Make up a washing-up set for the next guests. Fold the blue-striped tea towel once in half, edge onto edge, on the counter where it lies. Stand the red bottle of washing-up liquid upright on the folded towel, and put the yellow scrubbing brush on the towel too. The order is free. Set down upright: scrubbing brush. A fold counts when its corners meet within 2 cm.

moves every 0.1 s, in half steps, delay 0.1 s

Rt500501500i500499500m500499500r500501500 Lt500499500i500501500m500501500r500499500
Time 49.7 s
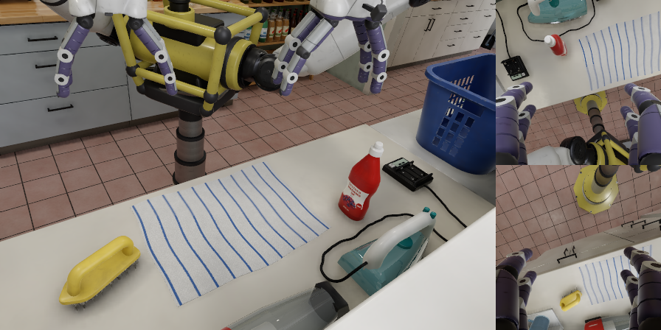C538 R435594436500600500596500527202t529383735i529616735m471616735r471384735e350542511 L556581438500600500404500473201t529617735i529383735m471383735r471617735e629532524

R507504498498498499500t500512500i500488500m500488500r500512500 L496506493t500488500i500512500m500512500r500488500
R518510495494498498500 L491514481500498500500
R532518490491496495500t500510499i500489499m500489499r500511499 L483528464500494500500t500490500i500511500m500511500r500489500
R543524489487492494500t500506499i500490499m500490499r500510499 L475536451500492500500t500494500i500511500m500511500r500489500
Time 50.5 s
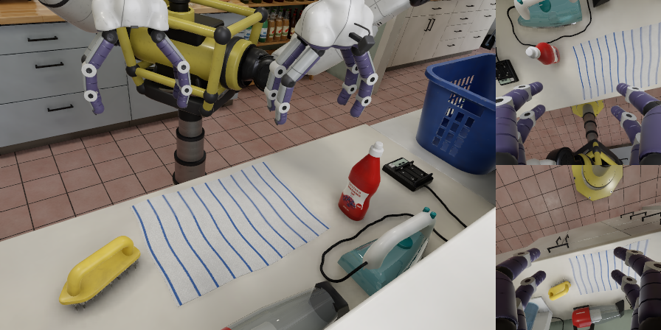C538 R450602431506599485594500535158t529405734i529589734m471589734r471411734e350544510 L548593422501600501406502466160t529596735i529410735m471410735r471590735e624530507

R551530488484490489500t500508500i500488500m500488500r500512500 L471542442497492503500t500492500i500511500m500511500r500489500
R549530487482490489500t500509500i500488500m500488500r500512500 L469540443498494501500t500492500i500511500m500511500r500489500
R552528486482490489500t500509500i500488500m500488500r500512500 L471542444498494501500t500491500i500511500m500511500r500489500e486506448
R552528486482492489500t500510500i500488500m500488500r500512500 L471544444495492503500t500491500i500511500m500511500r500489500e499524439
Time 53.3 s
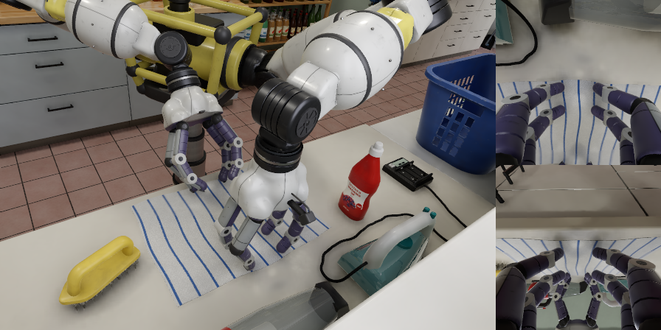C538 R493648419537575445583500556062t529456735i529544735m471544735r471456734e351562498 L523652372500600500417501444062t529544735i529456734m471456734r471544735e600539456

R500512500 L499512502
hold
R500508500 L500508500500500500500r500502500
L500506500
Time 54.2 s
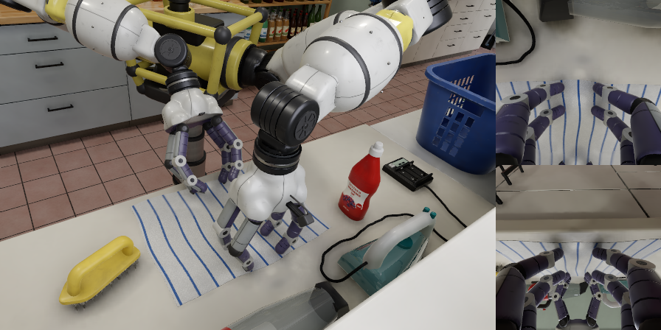C538 R493649419537575445583500556063t529455734i529544734m471544735r471456734e351562498 L522653372500600500417500444062t529544735i529456734m471456734r471544734e600540456

Rt500500501i500500501m500499500r500501500 Lt500499500i500500501m500500501r500501501
Rt500511500i500489500m500488500r500512500 Lt500488500i500511500m500511500r500489500
Rt500511500i500488500 Li500512500m500512500
Rt500512500i500487500m500488500r500512500 Lt500488500i500513500m500512500r500488500
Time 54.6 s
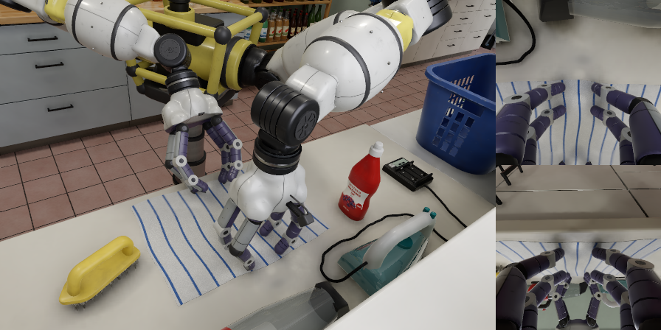C538 R493648419538575446583499556049t529464734i529538735m471535735r471465735e351562498 L522653372500600500417500444044t529534735i529464735m471464734r471537734e600540456

R499506498t500511500i500487500m500488500r500512500 Lt500488500i500512500m500512500r500489500
Rt500511500i500487500m500488500r500512500 Lt500488500i500512500m500512500r500489500
Rt500512500i500487499m500488500r500512500 Lt500489500i500513500m500512500r500488500
Rt500505500i500487499m500495500r500505500 Lt500495500i500505500m500505500r500489500
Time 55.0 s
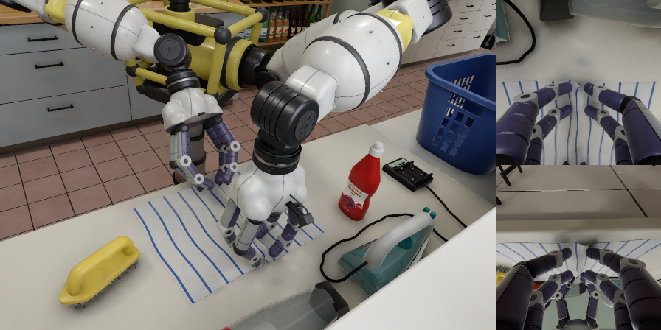C538 R493648419538575446583499556023t529478734i529526735m471522735r471478735e351562498 L522653372500600500417500444016t529520735i529478735m471478734r471524734e600540456

Rt500504501i500494500m500495500r500505500 Lt500496500i500505500m500505500r500495500
Rt500503500i500495500 Lt500499500i500501500m500501500r500500499
Rt500505498i500493497m500492497r500508497 Lt500490496i500515495m500515495r500488495
Rt500513494i500479492m500480492r500520492 Lt500482492i500526489m500525489r500476490
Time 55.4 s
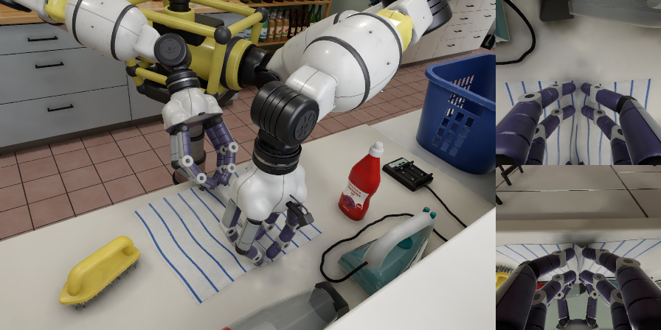C538 R493648419537575446583499556013t529482735i529521735m471517735r471483735e351562498 L522653372500600500417500444009t529517735i529482734m471481734r471519734e600540456

Rt500516493i500475489m500476489r500524489 Lt500484493i500523490m500522490
Rt500511496i500484493m500484493r500515493 Lt500492497i500512495m500515494r500486495
Rt501508497i500489496m500488495r500512495 Lt500495498i500508497m500510496r500491497
Rt501506498i500491497m500491497r500509497 Lt500506503i500493503m500496503r500505504
Rt500503499i500495498m500494498r500506498 Lt500506502i500493503m500495503
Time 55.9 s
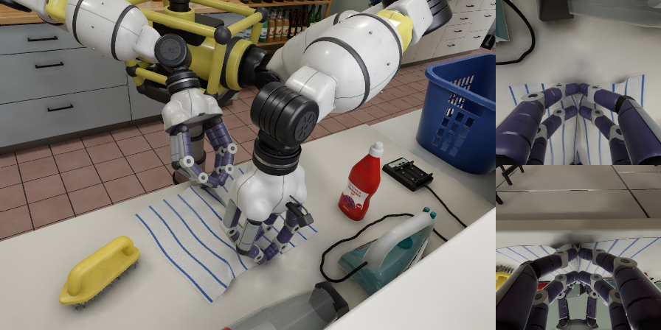C538 R493649419537575445583500556000t529487732i529512732m471510732r471490732e351562498 L522653372500600500417500444000t529511732i529490732m471487732r471513732e600540456

Rt500502500i500497499m500496499r500504499 Lt500507502m500494503r500506504
Rt500501500i500499500m500498499r500502499 Lt500506502i500495502m500497501
R500500500 L500502500i500495502
Rm500498499r500502499 Lr500504502
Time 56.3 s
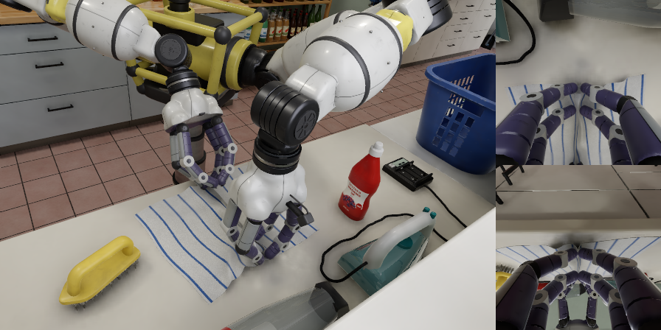C538 R493649419537575445583500556000t529486733i529512732m471511733r471489733e351562498 L522653372500600500417500444006t529517734i529485734m471482735r471516735e600539456

R501502498 Li500496501m500501500r500504502
hold
Lr500504501
Ri500499500m500498500r500502500
R500502500t501500500i500500501m500499500r500501500 Lt500504501i500495501m500497500r500507501
R505502504t501498500i500502500m500501500r500499500 Lt500518500i500481500m500485499r500520500
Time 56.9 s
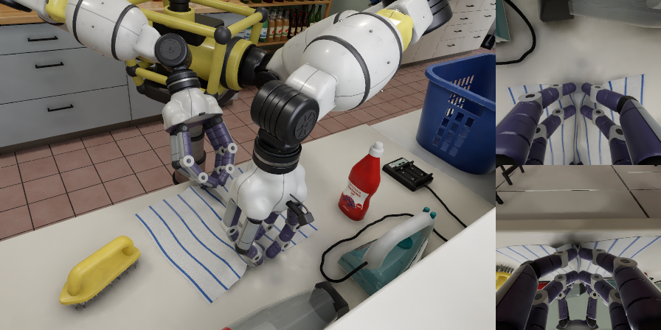C538 R493648419537575445583500556001t529486733i529513732m471511733r471489733e351562498 L522653372500600500417500444010t529518735i529482735m471483735r471517735e600539456

R511504505t500494501i500506501m500507501r500493501 L501506498t500533499i500465499m500473499r500536499
R514504508t500491501i500510501m500511501r500489501 Lt500535498i500463498m500475500r500537498
R512502508t500492501m500510501r500490501 Lt500526498i500471498r500530498
R512502508t500494502i500507502 Lt500513498r500518498
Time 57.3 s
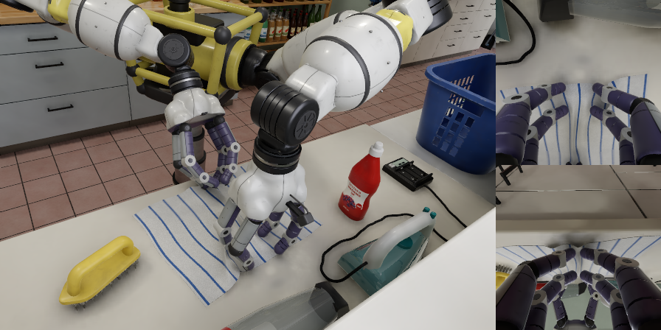C538 R495649420537575445583500556015t529479734i529519733m471520734r471480734e353562498 L522653372500600500417500444079t529553734i529449733m471458734r471552734e600540456

R512502508t500496501i500505501 Lt500498499i500505499m500510498r500495499
R509504505i500505501 Lt500478498i500532496m500526493r500467496
R506504502i500504501 Lt500466495i500547491m500540487r500451491
R504498501t501501500 Lt500471494i500540490m500532488r500459490
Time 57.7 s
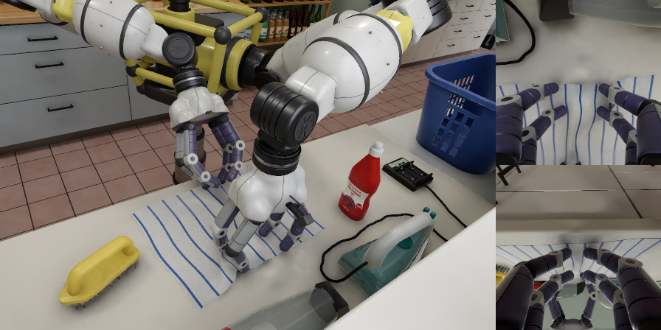C538 R496649421536575445583501556024t529474735i529523734m471523734r471477734e354561497 L523653372500600500417500444075t529552732i529451732m471467732r471550732e600540456

R502490501t501502499i500501500m500498499r500502499 Lt500507504i500486506m500473507r500514506
R495484496t500505498i500494498m500494498r500506498 Lm500460512r500529510
R486482490t500501500i500498500m500501501r500499501 Lm500464509r500528508
R481488486i500500501 Lt500506502i500488503m500488502r500510502
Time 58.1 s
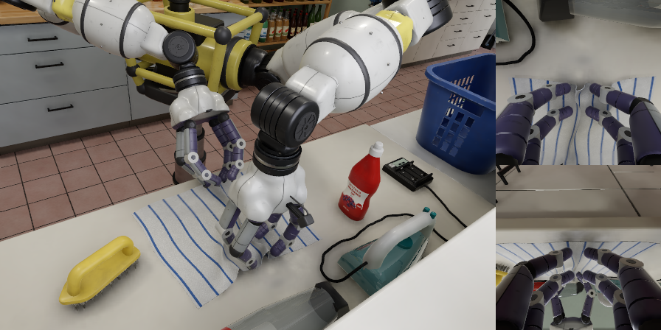C538 R496647421537575445583500556022t530476734i529524734m471521733r471479733e354561498 L523653372500600500417500444049t529540733i529465733m471465733r471537733e600540456

R481494486t500499501m500504501 Li500493501m500498500r500503500
R488498492 Li500494501m500501500
Li500494501
Li500495501
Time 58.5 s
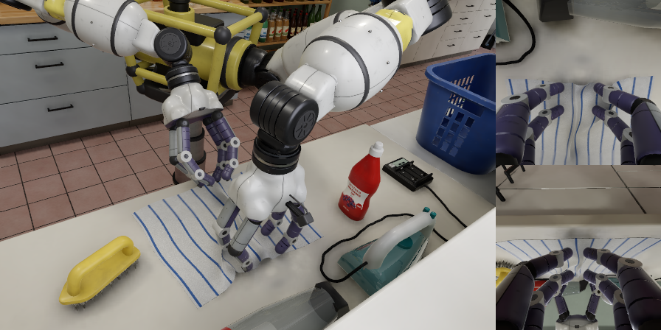C538 R493645419537575445583500556022t530476735i529523735m471524734r471476735e350562498 L522653372500600500417500444065t529546735i529455734m471453735r471546735e600539456

hold
Rt500497500i500504500m500503500r500496500
R500500500498500499500t500489500i500511500m500511500r500489500 L501504502496500505500t500499499
R500500500495500496500i500511500e494492505 L505500504492500512500
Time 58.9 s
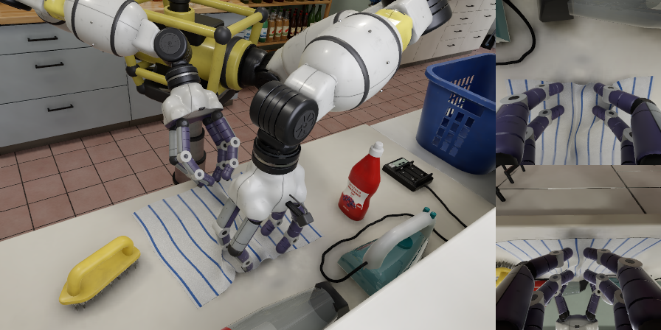C538 R493645419537575445583500556025t530474735i529525735m471526734r471474735e350561498 L522653372500600500417500444067t529546735i529453734m471454735r471547735e601539456

R501500502491500495500 L510502507494498513500r500499500
R501500504490500493500i500503500 L514504508498496506500
R498502501490500493500 L518506509t500501500i500497501
R498500501488500492500 L519506512502496501500
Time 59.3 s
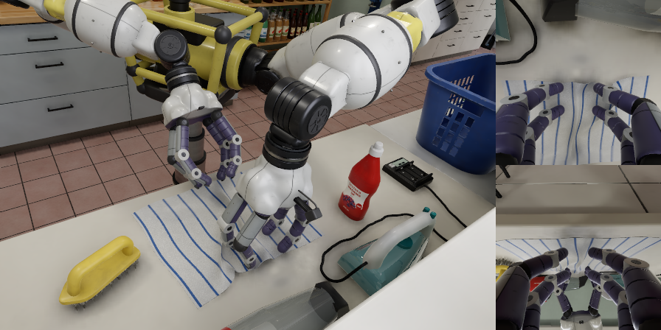C538 R493645419540569440583500556044t530465735i529535735m471535734r471466735e348561499 L524652373495600496418493443065t529545734i529454734m471455735r471546735e608542460

R501500504488500492500 L523506513501494502500
R500502506488500490500e476534491 L521506512
R501502504488500490500e473548486 L519506512500496500500
R499502502488500492500e473552484 L519506512
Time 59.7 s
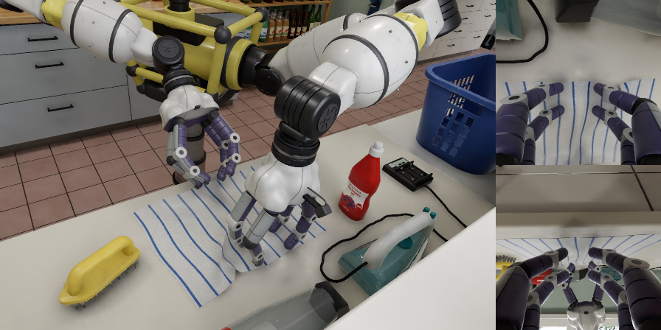C538 R493644420544562435583500556044t530465735i529535735m471535734r471466735e344565498 L528652375494600495420492441065t529546734i529455734m471455735r471546735e612543463

R499500502488500492500e476556483 L516506509502496501500i500495502
R501500502488500492500e476562483 L511506505i500495502
R501502502490500493500e480562484 L506500502503498497500m500499500
R501502502492500493500e483556487 L502492501506500493500
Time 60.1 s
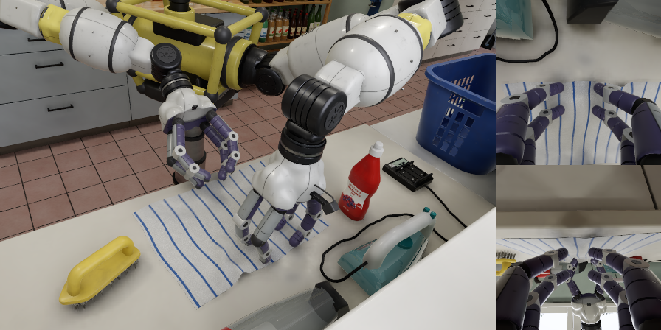C538 R493644420547553430583500556044t530465735i529535735m471535734r471466735e339577495 L531652377494600495421493439064t529546734i529455734m471455734r471546735e614543465

R500500500493500494500e489552488 L499488498506500493500
R500502500495500496500e488546490 L498490499506500493500i500501499
Re493530494 L498494499i500503499
Li500503499
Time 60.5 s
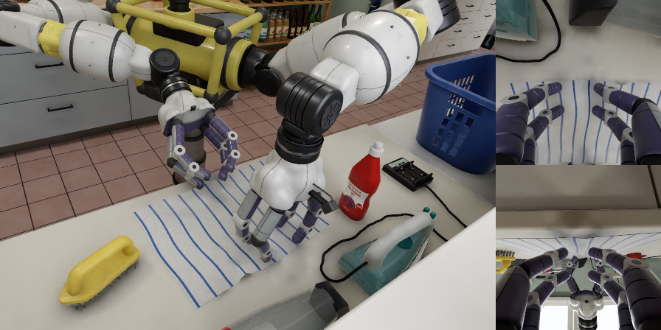C538 R493644420549548427583500556044t530465735i529535735m471535734r471466735e336587492 L532650377499600500421499439069t529546734i529451736m471454734r471546735e609540463

hold
hold
R497504495e497516497 L486502492t500497501i500504500m500503500r500496500
R496508493e493534494 L473504486t500489501i500513500m500512500r500488500
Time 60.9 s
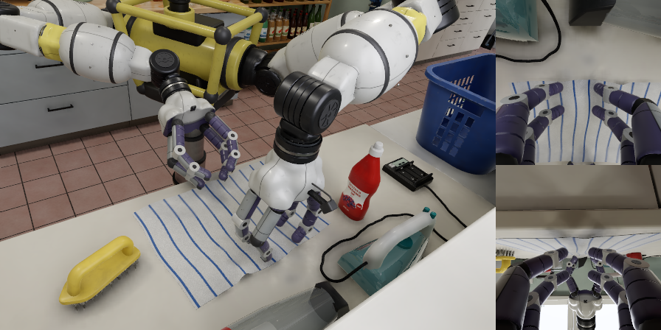C538 R493644420549547427583500556044t530465735i529535735m471535734r471466735e335590492 L531650377500600500421500439066t529546734i529453735m471454734r471546735e607540462

R492510491e492542493 L471506483501498498500t500489500
R495510496e489542495 L477504485t500493498i500511497m500510498r500489498
R498508499e495540494 L488504492t500497500i500503500m500503500r500497500
R500508500e500540494 L499510498t500493498i500510497m500509497r500491497
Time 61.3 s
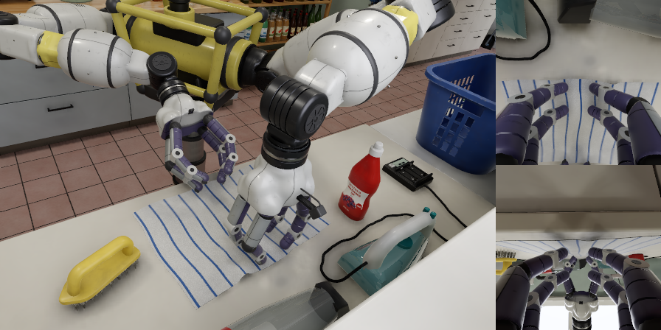C538 R492645419549548427583500556044t530465735i529535735m471535734r471466735e334596491 L526651374501600500422501438043t529535734i529466734m471466734r471534734e602538459

R500506500 L502508499499500502500t500499501i500499501m500499501r500501501
Lm500498501
hold
hold
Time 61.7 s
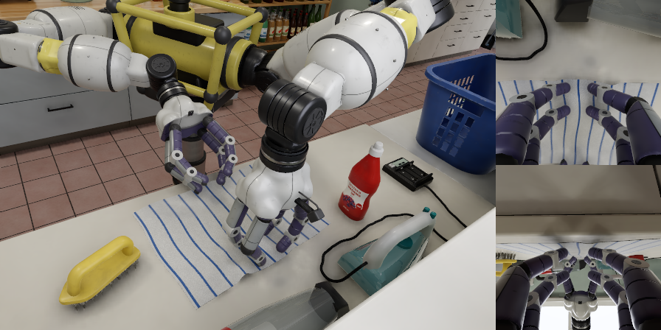C538 R492647419549547427583500556044t530465735i529535735m471535734r471466735e333601490 L526652373500600500422500438039t529533735i529468734m471467734r471532734e602539458

R501502498 L500502500r500501500
R500508500 L500508500
R500514500 L500514500
R500512500 L500514500
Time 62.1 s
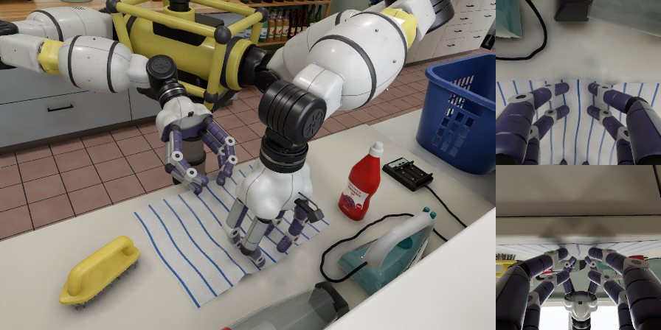C538 R492648419549547427583500556044t530465735i529535735m471535734r471466735e333603490 L526653373500600500422500438040t529533735i529467734m471467734r471533734e602539458

R500508500
L500508500
Li500499501
Lt500501500r500501501
hold
Lm500499501
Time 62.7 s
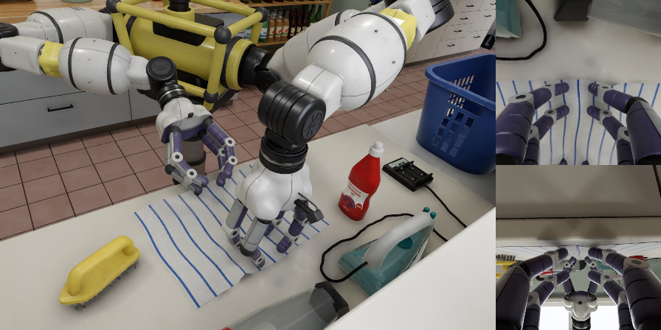C538 R492648419549547427583500556044t529465734i529535734m471535734r471466735e333604490 L526653373500600500422500438042t529534735i529466734m471466734r471533734e602539458

hold
Rt500506500i500494500m500494500r500507499 Lt500494500i500505501m500505501r500495501
Rt500512500i500488500m500488500r500513500 Lt500488500i500512500m500512500r500489500
Rt500512500m500488500r500513500 Lt500488500i500513500m500513500r500488500
Rt500512500i500487500m500488500r500512500 L500508500t500489500i500512500m500513500r500488500
Rt500505500i500493500m500495500r500506500 Lt500490496i500515495m500515495r500485495
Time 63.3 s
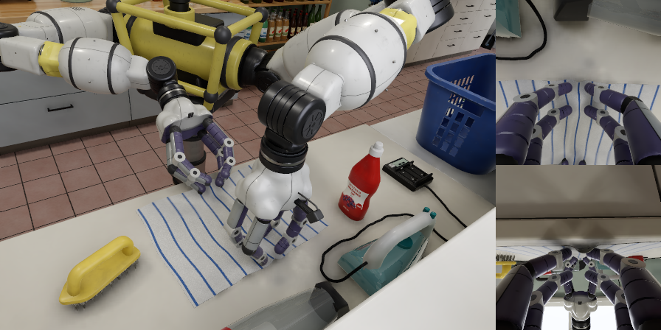C538 R492648419550547427583500556027t529476735i529528735m471525735r471476735e333604490 L526653373500600500422500438021t529523735i529476735m471476735r471524735e602539458

Rt500505500i500493499m500495500r500504500 Lt500479491i500529487m500530487r500470487
R499508496t500501500i500496499m500499500 Lt500477489i500533483m500533483r500467483
Rt500510496i500483494m500486495r500514494 Lt500483493i500524489m500525489r500475489
Rt500518492i500471488m500475489r500526488 Lt500486494i500521490m500522490r500478490
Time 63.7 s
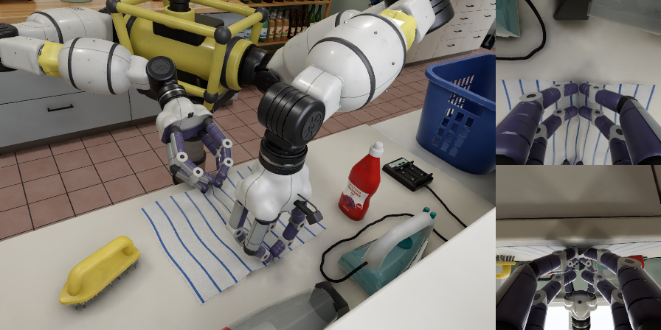C538 R492648419550547427583499556015t529482735i529523735m471518735r471483735e333604490 L525654373500600500421500438000t530513732i529488731m471487732r471513731e602539458

Ri500474489r500522490 Lt500487495i500519492m500520492r500480492
Rt500509497i500486495m500487495r500513495 Lt500489496i500517493m500517493r500482493
Rt500506498i500490497m500491497r500508497 Lt500490496i500515494m500515494r500484494
Rt500503499i500493498m500495498r500505498 Lt500492497i500513495m500514495r500486495
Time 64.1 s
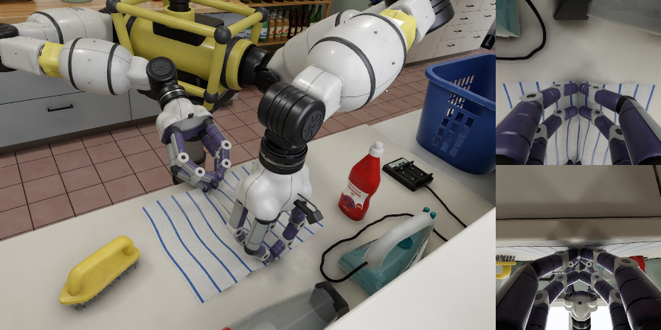C538 R492648419550547427583500556000t529488733i529514733m471511732r471491732e333604490 L525654373500600500421500438000t530513732i529488732m471487732r471513732e602539458

Rt500505498i500492497m500493497r500507497 Lt500490496i500515494m500516494r500484494
Rt500514494i500479491m500480491r500519491 Lt500481491i500527486m500528486r500472486
Rt500523489i500467483m500467483r500532483 Lt500476488i500534482m500535481r500465481
Rt500524488i500465481m500466481r500534481 Li500535482
Ri500464481
hold
R500504500 Lt500476488r500465481
R502494501e502506499 L502492501
R504482501e503516497 L504480501500502500500
R505466504t500522489i500467483m500469484r500531484e506524495 L504466501
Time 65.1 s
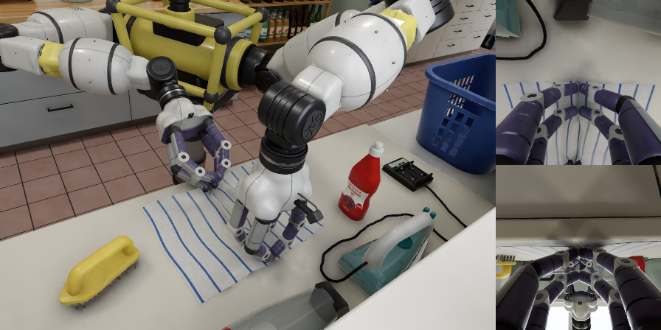C538 R492648419549547427583500556000t529489733i529514732m471510732r471491732e333606489 L526652374500600500421500438000t530512733i529488732m471487732r471513732e603539459

R507452506t500517492i500475488m500476488r500524488e510524495 L503454503500502500500
R512444510t500515493i500478490m500479490r500521490e517522492 L510444507e502496509
R520434510t500517492i500474488m500475488r500525488 L518434509500502500500e509486526
R527432516t500520490i500470485m500471485r500529485 L523432515500502500500e514484531
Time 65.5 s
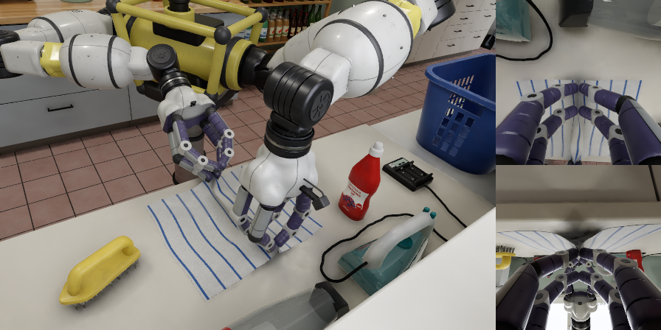C538 R495637421550548428583500556000t529489733i529514733m471510732r471491732e336607488 L527641374500600500420500439000t529512733i529488732m471487732r471513732e605537463

R528432519t500523488i500466482m500468482r500532482 L525432520
R530434519t500518491i500473487m500474487r500526487 L528438519502502499500
R530438519t500517492m500475488r500525488 L529440517
R531434522t500520490i500470485m500471485r500529485e535452500 L528436519502502499500
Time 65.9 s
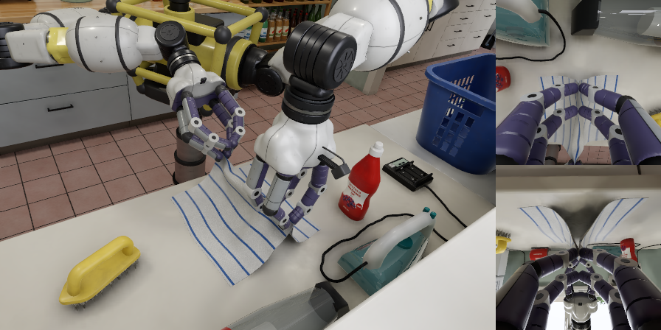C538 R500624424549548427583500556000t529489733i529514733m471510732r471491732e342600487 L532628378499600499420499440000t529512733i529488732m471487732r471513732e609535469

R530434519t500516493i500476489m500478489r500522489e533452501 L528434519501502498500
R532434520t500511495i500483493m500485493r500515493e535456502 L528434519
R532436520t500509496i500485494m500487494r500513494e537458502 L528436519503502497500m500535481
R530438519t500511495i500483493m500484493r500516493e534460504 L528438519
